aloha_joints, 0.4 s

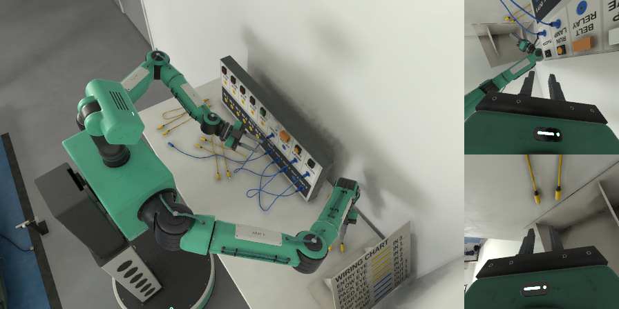R joints 77 50 -97 66 72 -108 154, 584 -554 906, -47 -43 -77, 67 -74 0, 30. L joints 86 28 -100 120 3 -31 59, 533 -126 1112, 46 -86 -23, 84 34 41, 30. Torso joints 687. Base. Camera -26 -627 2127, 37 43 -82, 77 -64 0
[1.504, 0.486, -1.744, 2.093, 0.047, -0.545, 1.033, 0.28, 1.350, 0.872, -1.686, 1.147, 1.258, -1.880, 2.690, 0.27, 0.687, 0.000, 0.000, 0.000]

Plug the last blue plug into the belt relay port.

[1.504, 0.549, -1.845, 2.116, -0.261, -0.025, 0.735, 0.28, 1.350, 0.873, -1.686, 1.147, 1.259, -1.880, 2.689, 0.27, 0.687, 0.000, 0.000, 0.000]
